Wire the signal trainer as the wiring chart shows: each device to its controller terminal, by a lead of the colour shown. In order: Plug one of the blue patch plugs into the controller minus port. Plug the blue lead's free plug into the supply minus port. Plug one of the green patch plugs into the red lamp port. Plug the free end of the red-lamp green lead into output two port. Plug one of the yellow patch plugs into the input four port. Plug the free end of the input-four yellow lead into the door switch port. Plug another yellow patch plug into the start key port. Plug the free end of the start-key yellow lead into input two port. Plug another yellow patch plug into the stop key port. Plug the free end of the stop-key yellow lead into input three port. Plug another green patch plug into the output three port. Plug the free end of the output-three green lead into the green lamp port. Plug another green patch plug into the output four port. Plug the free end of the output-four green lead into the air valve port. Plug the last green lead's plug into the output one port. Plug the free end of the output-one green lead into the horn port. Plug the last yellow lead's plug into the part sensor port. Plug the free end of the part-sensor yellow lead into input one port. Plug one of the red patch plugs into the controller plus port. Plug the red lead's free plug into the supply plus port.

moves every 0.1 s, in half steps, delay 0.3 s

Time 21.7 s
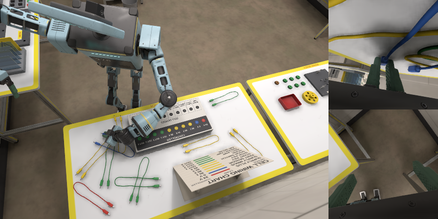C562 R321691362497594466401500510110e299644454 L427762340429564528464500407012e521713377

R508506501498490499500 L501448496
R510506501498490499500 L499440496494504498500
R513508500498488499500 L499434496489510496500
R515510500498486499500 L499438496483514495500
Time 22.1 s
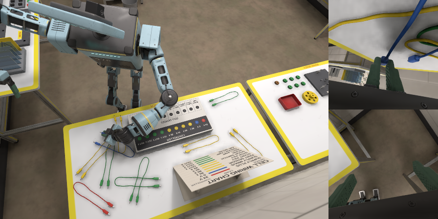C562 R322692362498594465400500506110e299645454 L427755339428564527464500407012e522711376

R516510501501484498500 L499444496482516492500
R516510501501484498500 L499450497480518491500
R515510500498484499500 L499456497478520491500e488454490
R515510500496484499500 L497458495478518491500
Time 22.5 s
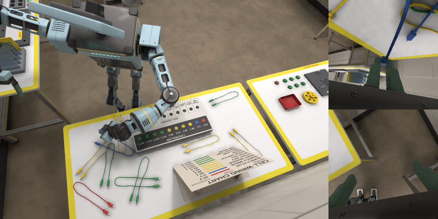C562 R326694362503593464400501494110e297647454 L427740338434570526456491411012e522701374

R516510501498484499500 L496458494478518491500
R516510501498484499500 L497462495478518491500
R515508500499484497500 L497462495478518491500
R514510502499484497500 L497462495478518491500
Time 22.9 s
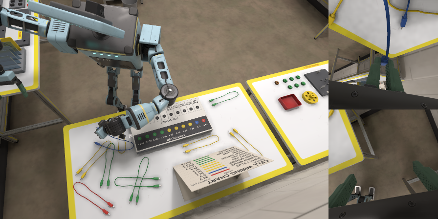C562 R329696362508593464402501482110e296649454 L426731337442579522443480420012e519692372

R515512500498484499500 L496462494478518491500
R516512501498484499500 L497462495478518491500
R516510501498484499500 L498462493478518491500
R516510503498484499500 L498460493478518491500
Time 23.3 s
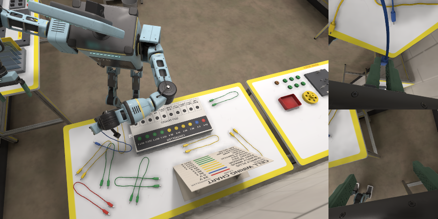C562 R332699362513592464404502470110e295651453 L426722336451585516431472433012e516684371

R514510502499484497500 L496460492478518491500
R515510500499484497500 L497462495480518491500
R515510500498484499500 L497462495480518491500
R516510501498484499500 L498460493478518491500
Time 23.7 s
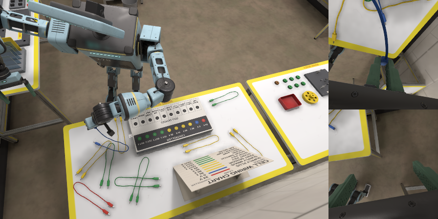C562 R336701363518592464409502459110e295652453 L425714335458591507421467449012e513677371

R516510501498484499500 L496460492478518491500
R516508501498484499500 L496458492478518491500
R516510503499484497500 L497458495477518493500
R516510503499484497500 L497456495477518493500
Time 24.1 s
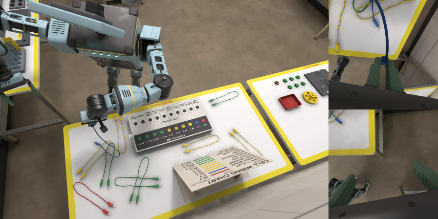C562 R339703363522591466414502449110e294653452 L425706334464593498413466464012e511672371

R515508500498484499500 L497454495478518491500
R516508501498484499500 L496452492478518491500e489462509
R516510501498484499500 L496450494478518491500
R516510503498484499500 L497448495478518491500
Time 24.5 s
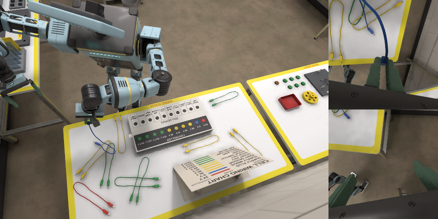C562 R342705363528590467421502439110e294655451 L424697332468594487408466482012e509666372

R516512503498484499500 L498446493478518491500
R514510502499484497500 L496440492478518491500
R514510502499484497500 L496436492478518491500
R514510502498484499500 L496432494478518491500
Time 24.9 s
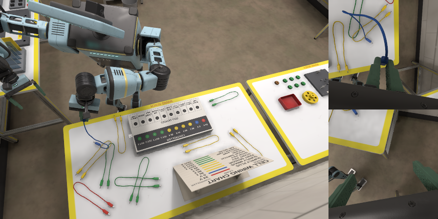C562 R346707364532590470429502430110e294655449 L423686331472593475404472501012e506658374

R516510503498484499500 L496428494477518493500
R516510501498484499500 L496426494477518493500
R515510500498484499500 L497426495478518491500
R514510502499484497500 L497426495480518491500
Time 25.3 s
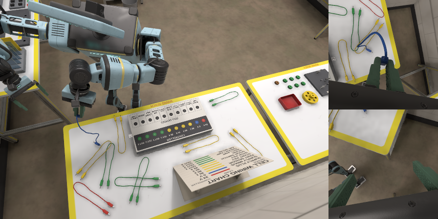C562 R349709364537589473439501421110e294656447 L422669329474589462404481520012e503649377

R514510502499484497500 L497428495480516491500
R512508502498486499500 L497438497482514492500
R512508502498488499500 L497448497485512495500
R512506502498490499500 L497458497487510496500
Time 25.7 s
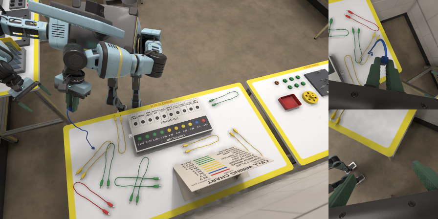C562 R352711364540589477448501415110e294657446 L422655329474584453407490534012e501644380

R508506502500492500500 L499466497490508497500
R506504502500492500500 L498476499492506498500
L501486498
R502500501500498500500 L501494498
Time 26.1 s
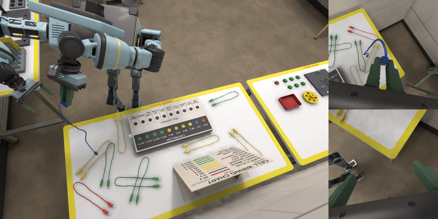C562 R355713365542588480456500410110e295657443 L421644328473580446410498543012e498638383

hold
hold
hold
hold
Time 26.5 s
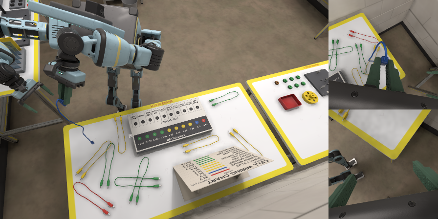C562 R355713365543588481459500409110e295657443 L421642328472579445410500544012e497638384

hold
hold
hold
hold
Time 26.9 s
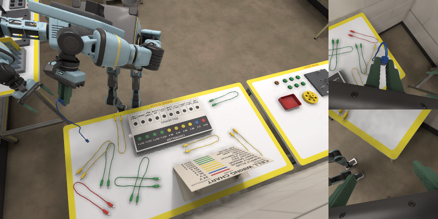C562 R355713365543588481459500409110e295657443 L421642328473579445410500544012e497638384

hold
hold
hold
hold
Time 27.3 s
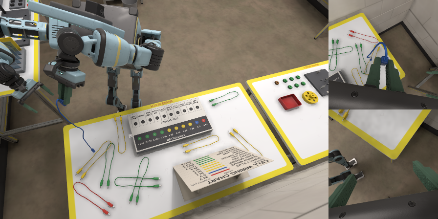C562 R355713365543588481459500409110e295657443 L421642328473579445410500544012e497638384

hold
hold
hold
hold
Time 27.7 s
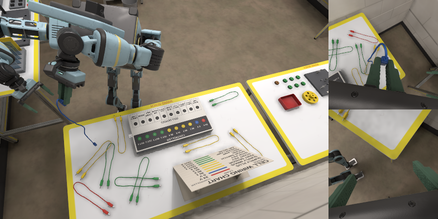C562 R355713365543588481459500409110e295657443 L421642328473579445410500544012e497638384

hold
hold
hold
hold
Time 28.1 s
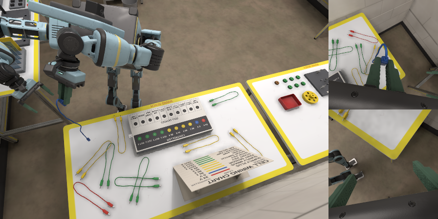C562 R355713365543588481459500409110e295657443 L421642328473579445410500544012e497638384

hold
hold
hold
hold
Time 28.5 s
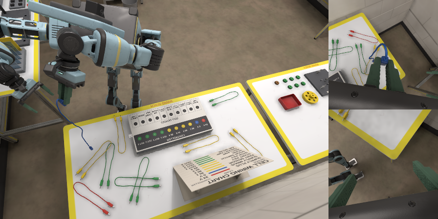C562 R355713365543588481459500409110e295657443 L421642328473579445410500544012e497638384

hold
hold
hold
hold
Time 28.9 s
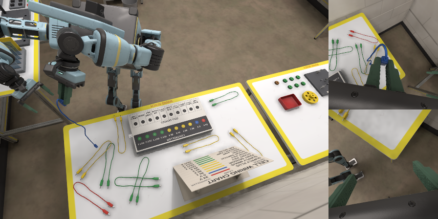C562 R355713365543588481459500409110e295657443 L421642328473579445410500544012e497638384

hold
hold
hold
hold
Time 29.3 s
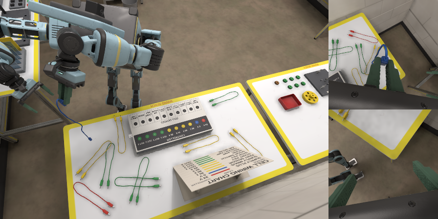C562 R355713365543588481459500409110e295657443 L421642328473579445410500544012e497638384

hold
hold
hold
hold
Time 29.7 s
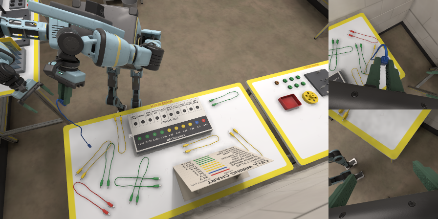C562 R355713365543588481459500409110e295657443 L421642328473579445410500544012e497638384

hold
hold
hold
hold
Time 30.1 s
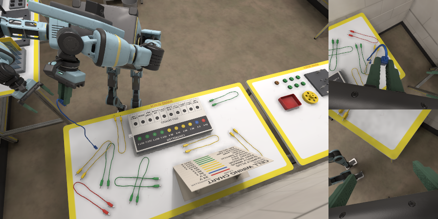C562 R355713365543588481459500409110e295657443 L421642328473579445410500544012e497638384

hold
hold
hold
hold
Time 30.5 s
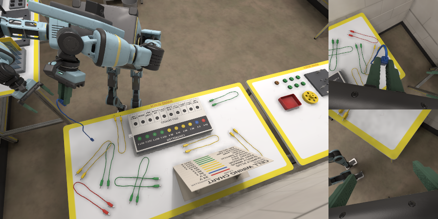C562 R355713365543588481459500409110e295657443 L421642328473579445410500544012e497638384

hold
hold
hold
hold
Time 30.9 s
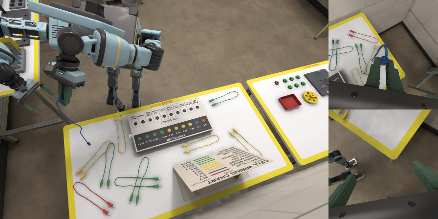C562 R355713365543588481459500409110e295657443 L421642328473579445410500544012e497638384

hold
hold
hold
hold
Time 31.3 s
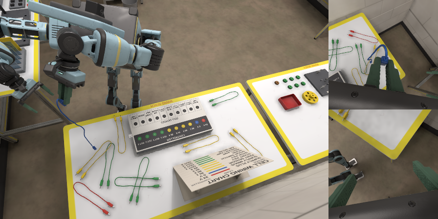C562 R355713365543588481459500409110e295657443 L421642328473579445410500544012e497638384

hold
hold
hold
hold
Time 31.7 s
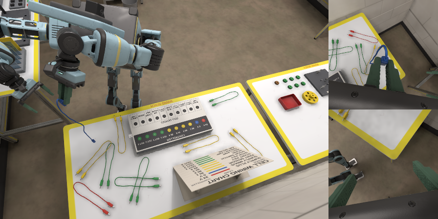C562 R355713365543588481459500409110e295657443 L421642328473579445410500544012e497638384

hold
hold
hold
hold
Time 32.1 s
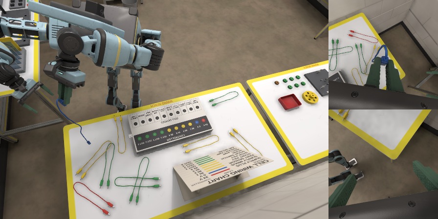C562 R355713365543588481459500409110e295657443 L421642328473579445410500544012e497638384

hold
hold
hold
hold
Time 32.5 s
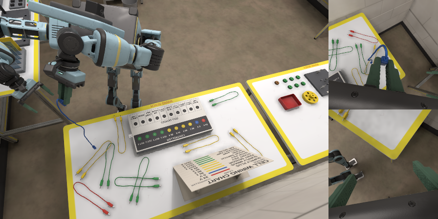C562 R355713365543588481459500409110e295657443 L421642328473579445410500544012e497638384

hold
hold
hold
hold
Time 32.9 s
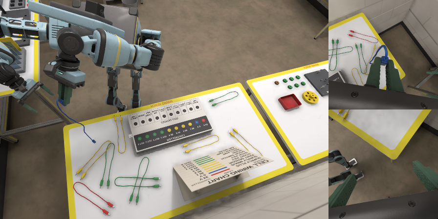C562 R355713365543588481459500409110e295657443 L421642328473579445410500544012e497638384

hold
hold
hold
hold
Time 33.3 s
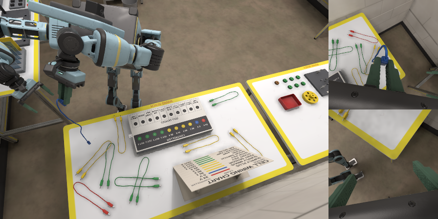C562 R355713365543588481459500409110e295657443 L421642328473579445410500544012e497638384

hold
hold
hold
hold
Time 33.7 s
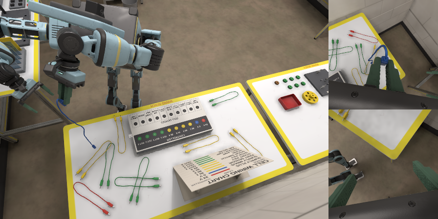C562 R355713365543588481459500409110e295657443 L421642328473579445410500544012e497638384

hold
hold
hold
hold
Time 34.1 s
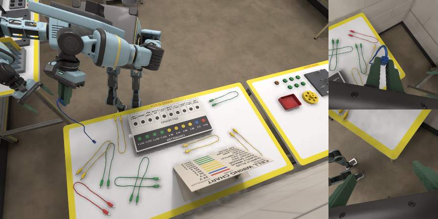C562 R355713365543588481459500409110e295657443 L421642328473579445410500544012e497638384

hold
hold
hold
hold
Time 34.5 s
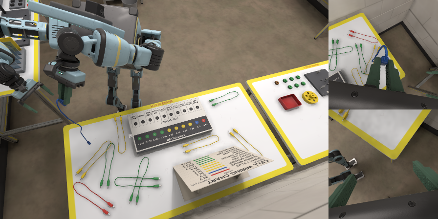C562 R355713365543588481459500409110e295657443 L421642328473579445410500544012e497638384

hold
hold
hold
hold
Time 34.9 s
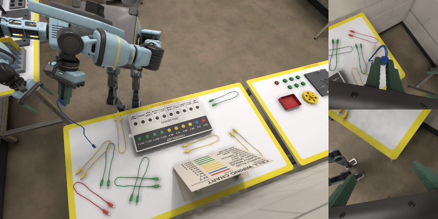C562 R355713365543588481459500409110e295657443 L421642328473579445410500544012e497638384

hold
hold
hold
hold
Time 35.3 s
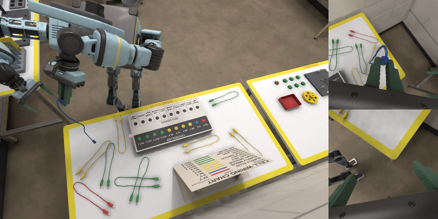C562 R355713365543588481459500409110e295657443 L421642328473579445410500544012e497638384

hold
hold
hold
hold
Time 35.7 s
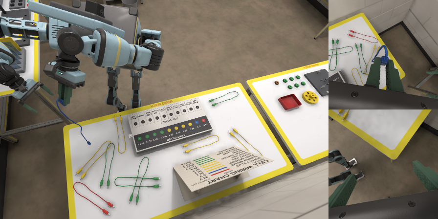C562 R355713365543588481459500409110e295657443 L421642328473579445410500544012e497638384

hold
hold
hold
hold
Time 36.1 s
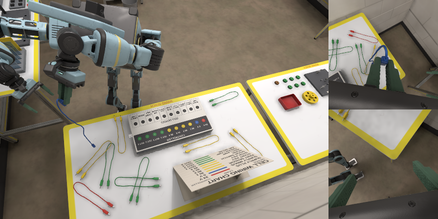C562 R355713365543588481459500409110e295657443 L421642328473579445410500544012e497638384

hold
hold
hold
hold
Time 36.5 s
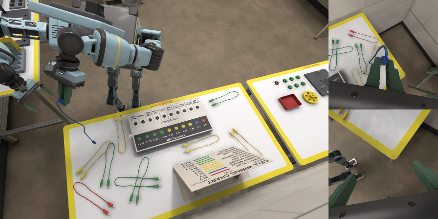C562 R355713365543588481459500409110e295657443 L421642328473579445410500544012e497638384

hold
hold
hold
hold
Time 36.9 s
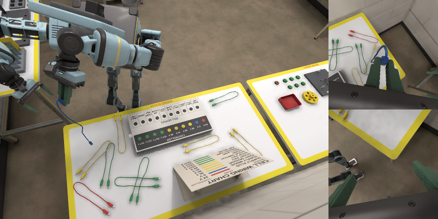C562 R355713365543588481459500409110e295657443 L421642328473579445410500544012e497638384

hold
hold
hold
hold
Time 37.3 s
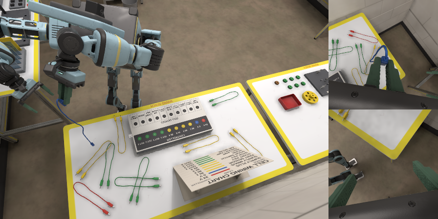C562 R355713365543588481459500409110e295657443 L421642328473579445410500544012e497638384

hold
hold
hold
hold
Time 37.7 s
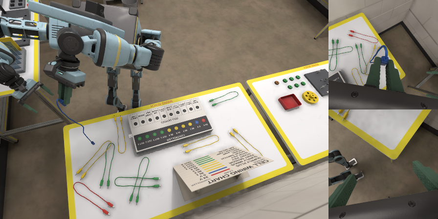C562 R355713365543588481459500409110e295657443 L421642328473579445410500544012e497638384

hold
hold
hold
hold
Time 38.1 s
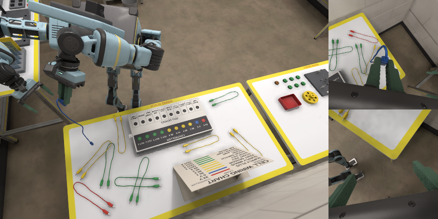C562 R355713365543588481459500409110e295657443 L421642328473579445410500544012e497638384

hold
hold
hold
hold
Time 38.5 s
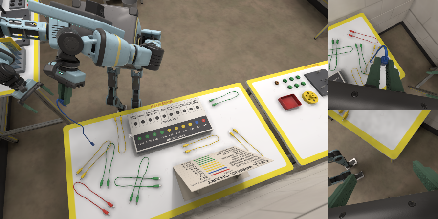C562 R355713365543588481459500409110e295657443 L421642328473579445410500544012e497638384

hold
hold
hold
B499501502
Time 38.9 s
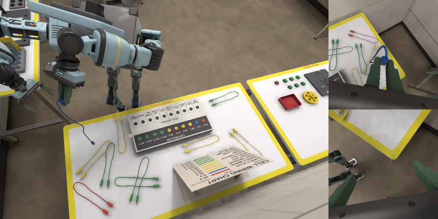C562 R355713365543588481459500409110e295657443 L421642328473579445410500544012e497638384

B497502512
B494505527
R502500501 B490508543
L504498501 B487510556
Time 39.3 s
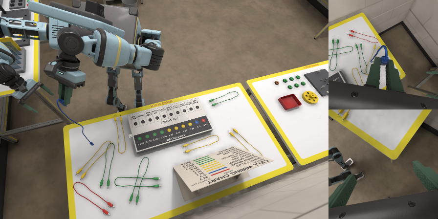C562 R356714365543588481459500409110e295657443 L422642328473579445410500544012e498638384

B485512564
B484513568
B484512569
B484511566
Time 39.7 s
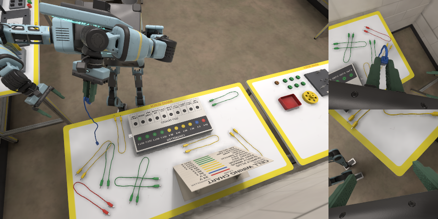C562 R381714358546588488475500403110e308657425 L451642333482579441404500528012e517638401

B486510558
B489509546
B493506532
L499502497501500498500 B496503517
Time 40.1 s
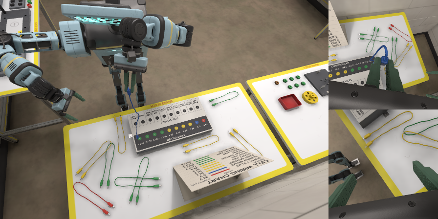C562 R407714356547588497492500400110e322657411 L482642344493579439401499511012e532638420

hold
hold
hold
hold
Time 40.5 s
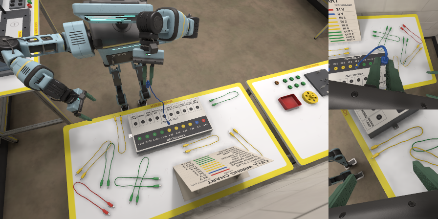C562 R420714357547588500501500400110e332657402 L495642351498579438400500503012e540638434

hold
hold
hold
hold
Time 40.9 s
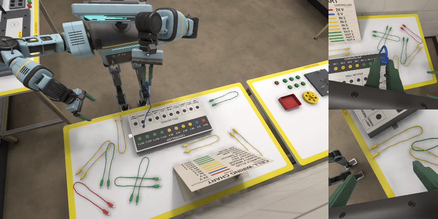C562 R419714357547588500501500400110e332657403 L495642351499579439400500503012e540637434

hold
hold
hold
hold
